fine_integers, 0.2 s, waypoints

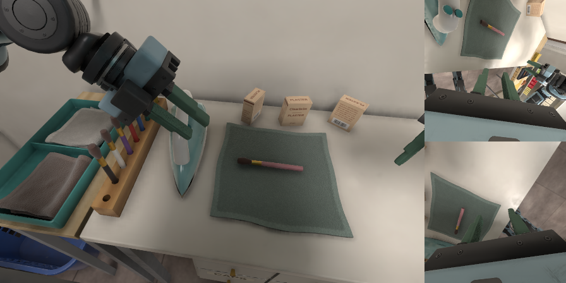R 420 -285 1011, 0 0 -100, -79 -62 0, 56. L 427 76 1053, 4 -71 -70, 12 -70 71, 30. Base. Head 9 49. Camera 202 12 1277, 65 10 -75, 15 -99 0
42020,-28545,101100,-28237,13696,2,5619,42692,7623,105326,23471,1639,-149,2986,0,0,0,1515,8487

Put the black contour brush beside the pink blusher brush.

42019,-28532,101109,-28243,13698,-5,5619,42035,9975,105301,23015,3377,-943,2986,2,-2,0,1545,8487
